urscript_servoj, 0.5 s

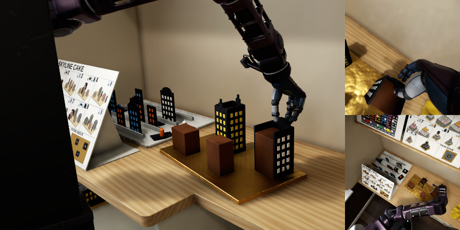R joints 65 132 -126 81 -78 22 -144, -67 -655 150, -4 22 -97, 1 -98 -22, 24, tips 12 21 105, 20 58 105, 5 58 105, -8 33 56, -18 33 50. Torso joints 771. Base. Camera -805 -21 486, 87 -39 -31, -43 -90 -8
servoj([1.1361, 2.3001, -2.1955, 1.4145, -1.3555, 0.3764, -2.5090])
rq_move(180)
set_thumb([0.012, 0.021, 0.105])
set_index([0.020, 0.058, 0.105])
set_middle([0.005, 0.058, 0.105])
set_ring([-0.008, 0.033, 0.056])
set_little([-0.018, 0.033, 0.050])
set_torso([0.771])
set_base([0.000, 0.000, 0.0000])

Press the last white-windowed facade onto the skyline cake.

servoj([0.9436, 2.3730, -2.0141, 1.5261, -1.3921, 0.3964, -2.3641])
rq_move(185)
set_thumb([0.012, 0.022, 0.105])
set_index([0.020, 0.057, 0.105])
set_middle([0.005, 0.057, 0.105])
